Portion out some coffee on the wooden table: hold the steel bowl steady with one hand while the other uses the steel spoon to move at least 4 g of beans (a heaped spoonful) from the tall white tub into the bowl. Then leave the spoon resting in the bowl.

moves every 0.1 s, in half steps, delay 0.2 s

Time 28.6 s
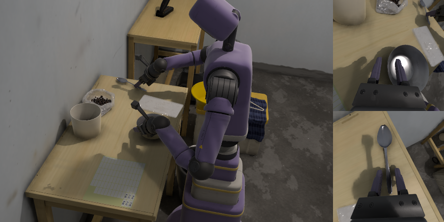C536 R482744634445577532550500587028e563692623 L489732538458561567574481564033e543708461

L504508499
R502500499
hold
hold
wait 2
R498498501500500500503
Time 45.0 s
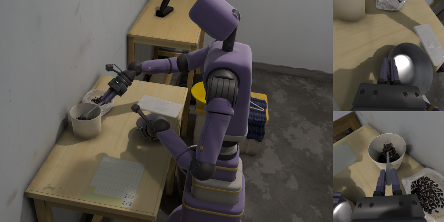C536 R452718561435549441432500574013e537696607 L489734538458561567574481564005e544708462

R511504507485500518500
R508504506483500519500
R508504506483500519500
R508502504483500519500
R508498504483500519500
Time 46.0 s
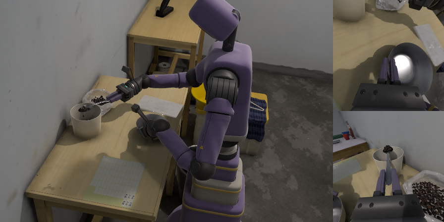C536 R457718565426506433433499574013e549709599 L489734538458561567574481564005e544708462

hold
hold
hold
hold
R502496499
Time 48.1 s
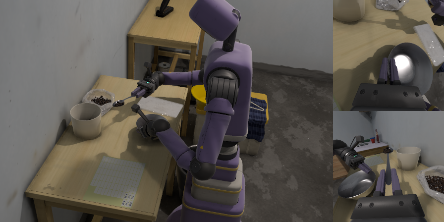C536 R487718574453496412412500547013e565707608 L489734538458561567574481564005e544708462

R577522515506468498500
R558520507515476495500
R539516501523484494500
R520506497530492494500
R508498493533496493500
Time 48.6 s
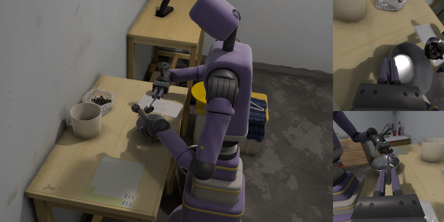C536 R507723578479504402402500521013e570703614 L489734538458561567574481564005e544708462

R503492490536498494500
R501490491536500494500
R499490490536502494500
R498488488538500493500
R499482484538500493500
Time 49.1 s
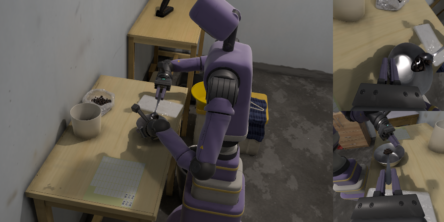C536 R508722577483537409402500518013e572695622 L489734538458561567574481564005e544708462

R499478479536500494500
R498476477536500494500
R498476475535500492500
R497474473535500492500
R497474473536500494500
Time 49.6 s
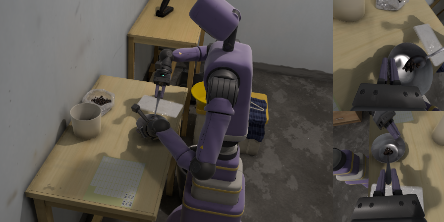C536 R507718571486569429402500518013e565688625 L489734538458561567574481564005e544708462

R498474475536500494500
R498472477533502493500
R498468482528504495500
R495462485520508495500
R486448490509516497500
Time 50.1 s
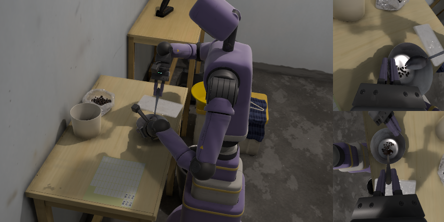C536 R506710565491589456402500519013e547688621 L489734538458561567574481564005e544708462

R473434490502524499500
R452434489498530501500e448462484
R430440488496536501500e445450483
R417446487497538503500e447452476
R409452487497538503500e447460463
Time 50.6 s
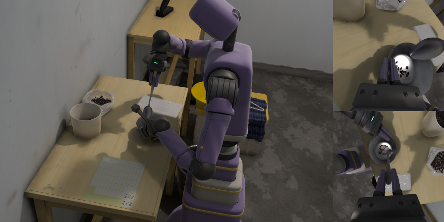C536 R497695562485592464408500539013e533679616 L489734538458561567574481564005e544709462

R404466485497538503500
R401480484498538505500
R401492484498538505500
R409500483498534505500
R430502486499526504500
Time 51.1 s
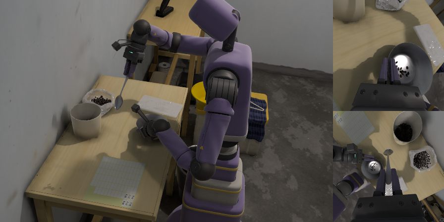C536 R470686558472591470428501569013e519669603 L489734538458561567574481564005e544709462

R455502492499518504500
R480500498
hold
hold
hold
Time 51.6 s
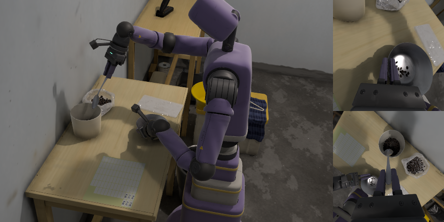C536 R456686555465590475441500581013e515667596 L489734538458561567574481564005e544709462

hold
R503502501
hold
hold
hold
R499514498502500499500
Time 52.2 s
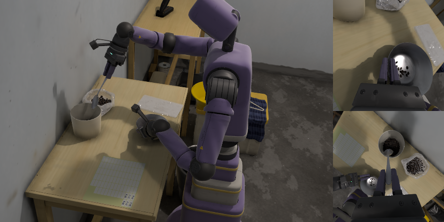C536 R456686556465590475441500581013e515667596 L489734538458561567574481564005e544709462

R496534495503500497500
R494556489504500494500
R491570486504500494500
R492572488502502495500
R494566489501500497500
